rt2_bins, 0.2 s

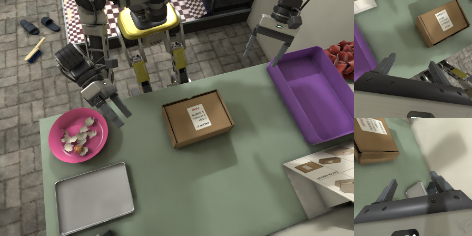R 443 -264 980, 83 30 -47, 54 -26 80, 88. L 425 226 995, 35 -35 -87, -71 -71 0, 88. Base. Camera 674 -220 1498, -30 18 -94, 41 91 4

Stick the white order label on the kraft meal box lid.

1 128 128 128 128 128 128 50 128 128 128 128 128 128 50 128 128 128
